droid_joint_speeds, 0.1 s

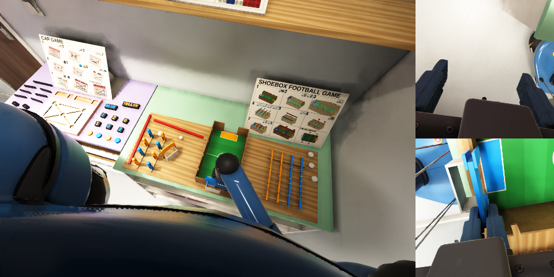R joints -45 -4 107 0 -104 -44, 316 17 118, 0 -1 -100, 100 -2 0, 10. L joints 72 27 78 0 -105 -72, 242 704 180, 0 0 -100, 0 -100 0, 94. Torso joints 802. Base. Camera 93 19 909, 46 13 -88, 28 -96 0

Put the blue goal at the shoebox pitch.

[-0.02, -0.02, -0.29, 0.00, 0.31, 0.02, 1.00, 0.00, 0.00, -0.01, 0.00, 0.00, 0.00, 0.00, 0.000, 0.000, 0.000, 0.00]
